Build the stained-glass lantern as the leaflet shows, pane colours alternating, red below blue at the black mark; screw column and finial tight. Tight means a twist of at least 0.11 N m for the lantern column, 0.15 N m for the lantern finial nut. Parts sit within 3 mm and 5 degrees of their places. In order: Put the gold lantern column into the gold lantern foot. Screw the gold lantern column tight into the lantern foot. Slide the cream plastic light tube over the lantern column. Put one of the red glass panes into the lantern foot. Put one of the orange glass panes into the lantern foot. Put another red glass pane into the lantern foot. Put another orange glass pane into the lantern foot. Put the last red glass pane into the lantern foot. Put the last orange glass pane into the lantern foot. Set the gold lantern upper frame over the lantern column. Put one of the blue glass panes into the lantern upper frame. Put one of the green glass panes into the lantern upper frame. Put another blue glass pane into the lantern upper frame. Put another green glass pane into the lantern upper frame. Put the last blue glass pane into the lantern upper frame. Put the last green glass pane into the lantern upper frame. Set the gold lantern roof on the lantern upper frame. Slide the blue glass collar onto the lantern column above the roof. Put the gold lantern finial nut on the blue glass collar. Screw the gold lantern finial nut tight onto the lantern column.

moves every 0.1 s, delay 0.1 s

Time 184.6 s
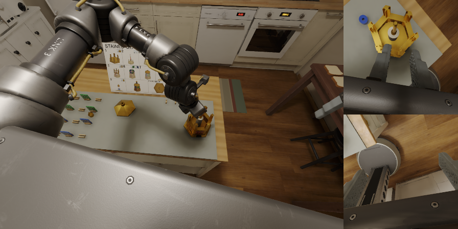C559 R617583295500600500597500474110e638489240 L528627333540588526554501416022e456543350 E515559

L455508515499484500500
L448510516499481500500
L446511516500478501500
L445511516500476501500e478497500
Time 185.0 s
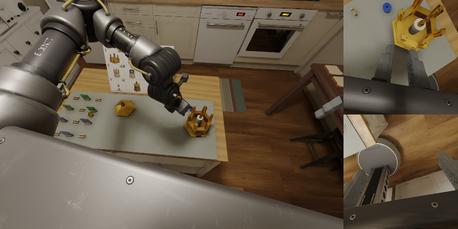C559 R617583295500600500597500474110e638489240 L511631338533588533571500430021e444544351 E515559

L445511516499475501500e478496500
L444512514499473501500e481495499
L443512513499472501500e488490499
L443512512499471501500e490492499
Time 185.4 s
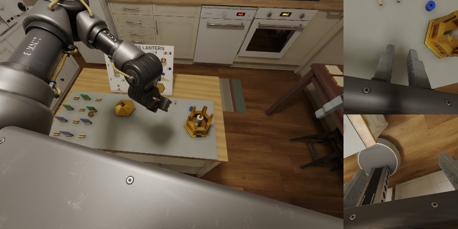C559 R617583295500600500597500474110e638489240 L488636344518589542592500461021e435542351 E515559

L443512511500470501500e484497498
L443512509499470501500e480502498
L443512508499469500500e476503497
L442513507499469500500
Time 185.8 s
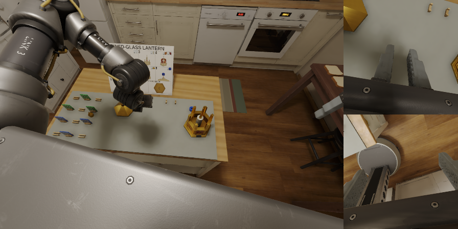C559 R617583295500600500597500474110e638490240 L464641349499590544600500502021e426542350 E515559

L442513505499469500500
L441513504499469501500
L443514503499469500500
L444514502499470500500
